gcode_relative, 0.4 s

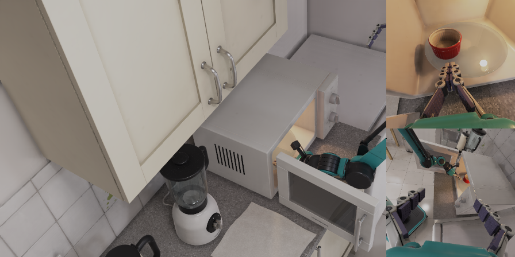R 241 -407 342, 71 39 -59, 53 -85 8, 116. L 648 -308 19, 51 -66 -55, -73 -67 11, 0. Camera 906 881 1471, 1 -71 -70, -98 15 -16

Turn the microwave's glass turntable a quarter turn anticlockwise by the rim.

T2 G91 G1 X-13.4 Y-3.5 Z0.1 A0.2 B0.2 C-0.9 S0.0
